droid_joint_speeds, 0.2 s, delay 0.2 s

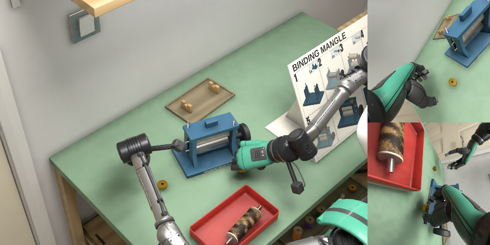R joints 112 20 -101 119 -139 73 -135, 488 71 849, 46 -27 -85, 56 83 4, 12, tips 14 28 124, 15 65 125, 7 44 67, -10 42 60, -21 40 54. L joints 104 64 -80 85 98 -63 -15, 631 311 903, 0 0 -100, -82 57 0, 56, tips 15 -11 124, 21 -82 126, 4 -82 125, -13 -83 121, -28 -85 109. Torso joints 144. Base. Camera -108 850 1967, 52 -49 -70, -68 -74 1

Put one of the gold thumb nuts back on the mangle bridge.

[-0.09, 0.09, 0.18, 0.02, 0.22, 0.06, 0.31, 1.00, 0.000, 0.000, 0.000, 0.000, 0.000, 0.000, 0.000, 0.000, 0.000, 0.000, 0.000, 0.000, 0.000, 0.000, 0.000, 0.00, 0.00, 0.00, 0.00, 0.00, 0.00, 0.00, 0.42, 0.000, 0.000, 0.000, 0.000, 0.000, 0.000, 0.000, 0.000, 0.000, 0.000, 0.000, 0.000, 0.000, 0.000, 0.000, 0.000, 0.000, 0.000, 0.00]
